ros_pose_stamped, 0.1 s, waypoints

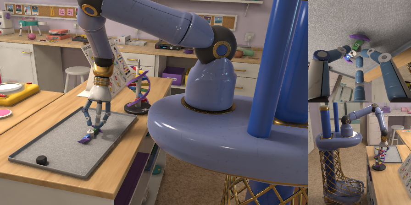R 457 -92 810, 3 29 -96, -99 12 0, 20, tips 0 -30 146, 10 6 146, -10 6 146. Base. Camera 84 736 1270, 17 -91 -38, -98 -20 4
pose: {position: {x: 0.4575, y: -0.0921, z: 0.8096}, orientation: {x: -0.656, y: 0.740, z: 0.098, w: 0.110}}
gripper: {position: 0.0198}
thumb: {thumb_x: 0.0000, thumb_y: -0.0303, thumb_z: 0.1464}
index: {index_x: 0.0100, index_y: 0.0059, index_z: 0.1463}
middle: {middle_x: -0.0103, middle_y: 0.0058, middle_z: 0.1465}
base: {forward: 0.0000, left: 0.0000, turn_left: 0.000}

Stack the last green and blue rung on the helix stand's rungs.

pose: {position: {x: 0.4578, y: -0.0921, z: 0.8084}, orientation: {x: -0.656, y: 0.740, z: 0.098, w: 0.111}}
gripper: {position: 0.0197}
index: {index_x: 0.0101, index_y: 0.0060, index_z: 0.1463}
middle: {middle_x: -0.0098, middle_y: 0.0062, middle_z: 0.1465}
base: {forward: -0.0001, left: -0.0002, turn_left: 0.001}
